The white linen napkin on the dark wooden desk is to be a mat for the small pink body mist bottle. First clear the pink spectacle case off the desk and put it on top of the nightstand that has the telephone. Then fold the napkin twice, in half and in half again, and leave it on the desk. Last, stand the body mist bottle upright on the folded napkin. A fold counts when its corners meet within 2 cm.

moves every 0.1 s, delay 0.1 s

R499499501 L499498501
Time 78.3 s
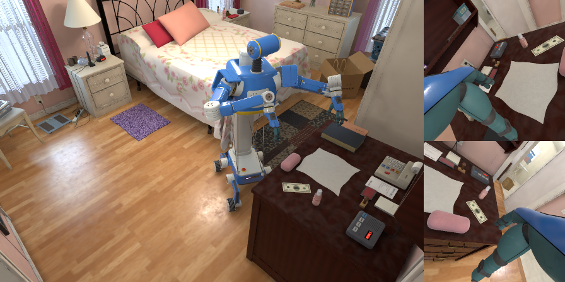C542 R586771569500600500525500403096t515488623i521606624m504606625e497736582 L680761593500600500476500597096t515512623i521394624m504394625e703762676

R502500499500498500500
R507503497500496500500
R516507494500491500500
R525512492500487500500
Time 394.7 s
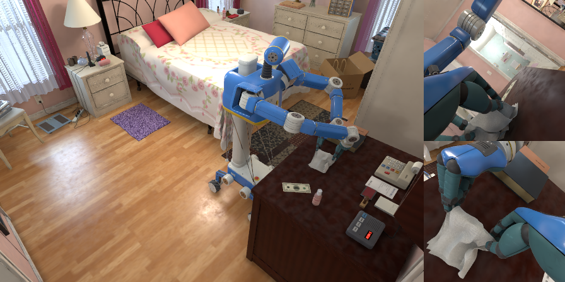C542 R681808555460588475557545569001t516540623i521556625m505555624e609742560 L662808575464575445558565550000t513461625i517448626m506455562e707758687

R498499499503501497500 L499500501
R498499499503501497500 L499500501
R498499500503500497500 L500500501
R498498500503500497500
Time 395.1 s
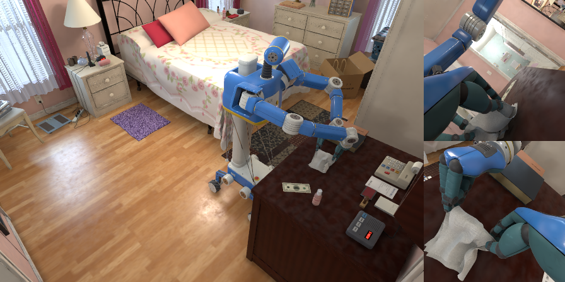C542 R681809555463591479559540570001t516540623i521556625m505555624e607743558 L662809575464575445558565550000t513461625i517448626m506455562e707758687

R498498500503501497500
R498499500502501497500 L499499501
R498499501502500497500 L499500501
R498499500503500497500 L500500501
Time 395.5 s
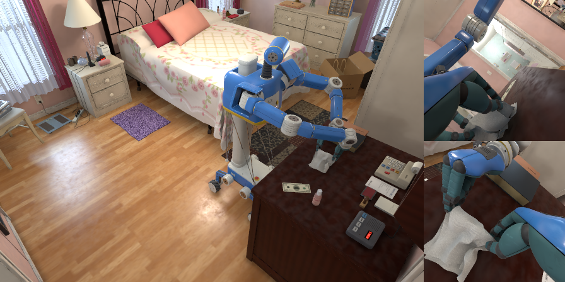C542 R682809555467593483561535571001t516540623i521556625m505555624e605743555 L662809576464575445558565550000t513461625i517448626m506455562e707758688

R498499500503501497500 L500500501
R498499500503501497500
R498499500503500497500 L499500501
R498499500503500497500
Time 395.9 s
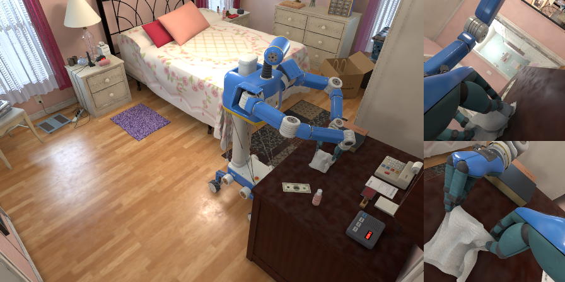C542 R682809555471595487563530572001t516540623i521556625m505555624e602744553 L663809576464575445558565550000t513461625i517448626m506455562e707759688

R498499500503501497500 L500500501
R498499500503501497500 L500499501
R498499500503500497500e497500498 L500499501
R499498500502500497500 L499499501
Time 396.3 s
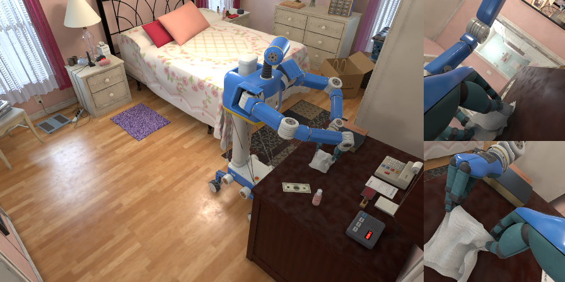C542 R681809555474596491565524572001t516540623i521556625m505555624e600746552 L663810576464575445558565550000t513461625i517448626m506455562e707759688

R499498500502501497500 L500500501
R498499501503501497500
R498499500503500497500 L500500501
R498499500503500498500
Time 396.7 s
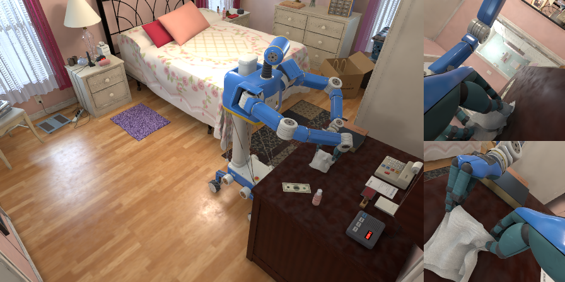C542 R682809555478597494566519572001t516540623i521556625m505555624e598746550 L664810577464575445558565550000t513461625i517448626m506455562e707759688

R498499500503501497500
R498499500503501497500 L499499501
R499499500503500497500 L500499502
R499499501503500497500
